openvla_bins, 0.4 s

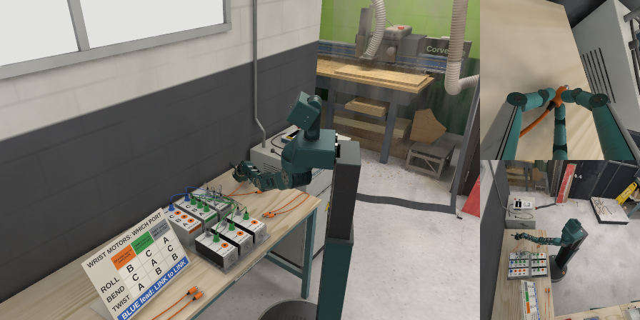R 40 116 2315, 30 26 92, 93 -28 -23, 14, tips 0 -17 152, 9 5 149, -16 9 152. Base. Camera 1252, -2 -88 -48

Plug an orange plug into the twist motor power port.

128 125 126 128 128 128 1 127 128 128 128 128 128 128 127 128 128 128 128
